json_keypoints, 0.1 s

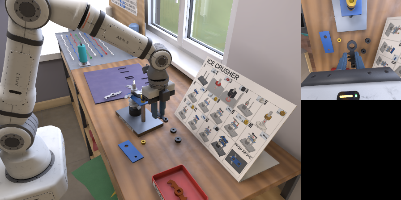R 534 -57 139, 1 0 -100, 97 25 1, 22. Camera 266 -694 643, 29 79 -54, 94 -35 0
{"arm": {"points": [532.6, -57.5, 259.3, 513.8, -62.6, 139.1, 554.6, -52.1, 139.6]}}

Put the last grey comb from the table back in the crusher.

{"arm": {"points": [530.6, -45.5, 307.4, 522.2, -47.8, 187.3, 541.6, -42.9, 187.5]}}
